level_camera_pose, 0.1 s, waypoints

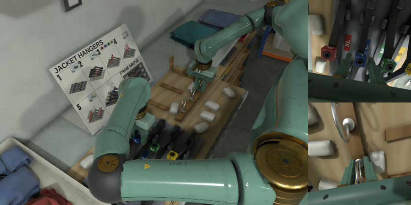R 203 764 895, 0 100 0, -84 0 55, 19. L -59 688 549, 0 100 0, 84 0 -55, 39. Base. Camera 807, 0 69 72, 100 1 0
R551691474500600500416500555019 L485672387500600500584500445039 B500500500

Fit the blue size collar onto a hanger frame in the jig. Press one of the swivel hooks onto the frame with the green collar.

R550687473500600500416500554000 L485669387500600500584500445039
